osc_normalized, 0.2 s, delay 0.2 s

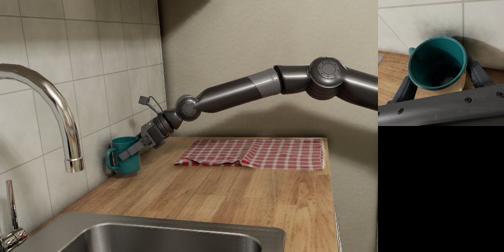R 992 217 79, 79 37 -50, 42 -91 0, 78. Camera 463 1170 369, 32 -93 -21, -95 -31 -7

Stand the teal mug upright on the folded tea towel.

[-0.153, -0.211, 0.016, 0.000, 0.002, -0.050, -0.10]
